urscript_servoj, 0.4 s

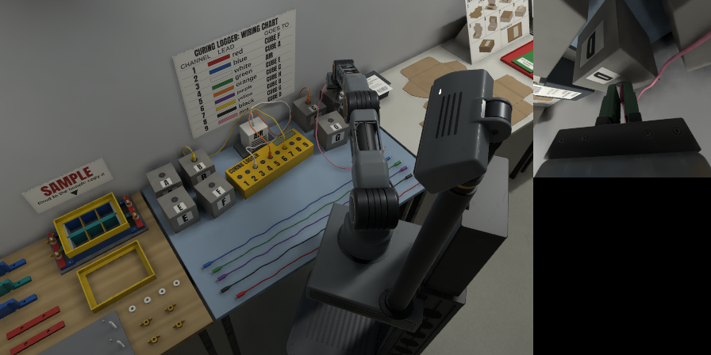R joints 70 68 47 0 35 -1, 311 -675 130, 18 -48 -86, 93 36 -1, 10. Torso joints 549. Base. Camera 79 667 1242, 24 -57 -78, -94 -34 -4
servoj([1.2131, 1.1837, 0.8154, -0.0063, 0.6065, -0.0146])
rq_move(227)
set_torso([0.549])
set_base([0.000, 0.000, 0.0000])

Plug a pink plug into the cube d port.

servoj([1.2132, 1.2139, 0.7965, -0.0069, 0.5998, -0.0139])
rq_move(255)
set_base([0.000, 0.000, -0.0003])
